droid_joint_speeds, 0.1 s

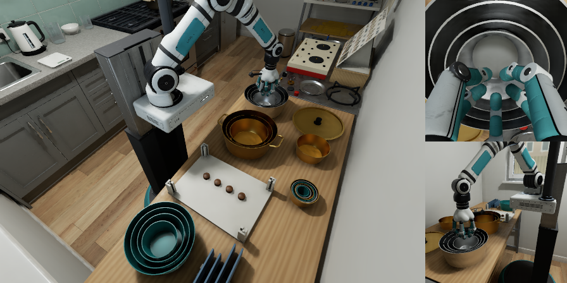R joints -65 40 96 0 44 -16, 296 516 118, 0 0 -100, 16 99 0, 29, tips 0 -22 147, 21 -7 146, 13 18 147, -13 18 146, -21 -7 147. Torso joints 763. Base. Camera 706 -472 835, -43 52 -74, 79 61 -3

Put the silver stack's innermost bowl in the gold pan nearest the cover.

[0.00, 0.34, -0.06, 0.00, -0.28, 0.00, 0.82, 0.000, 0.000, 0.000, 0.000, 0.000, 0.000, 0.000, 0.000, 0.000, 0.000, 0.000, 0.000, 0.000, 0.000, 0.000, 0.001, 0.000, 0.000, 0.00]
